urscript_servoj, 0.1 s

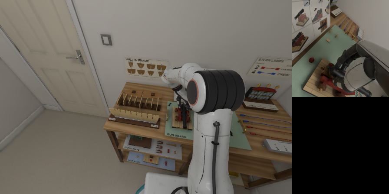R joints -11 27 97 -63 85 96, 617 -34 894, -3 -1 -100, -4 -100 1, 26, tips 22 42 176, 34 90 178, 8 89 178, -14 60 79, -31 60 72. Torso joints 467. Base. Camera 23 167 1538, 71 9 -70, 13 -99 0
servoj([-0.1856, 0.4782, 1.6926, -1.1034, 1.4884, 1.6685])
rq_move(206)
set_thumb([0.022, 0.042, 0.176])
set_index([0.034, 0.090, 0.178])
set_middle([0.008, 0.089, 0.178])
set_ring([-0.014, 0.060, 0.079])
set_little([-0.031, 0.060, 0.072])
set_torso([0.467])
set_base([0.000, 0.000, 0.0000])

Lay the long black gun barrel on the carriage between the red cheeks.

servoj([-0.1859, 0.4776, 1.6940, -1.1031, 1.4869, 1.6705])
rq_move(233)
set_thumb([0.022, 0.050, 0.174])
set_index([0.033, 0.086, 0.177])
set_middle([0.008, 0.085, 0.176])
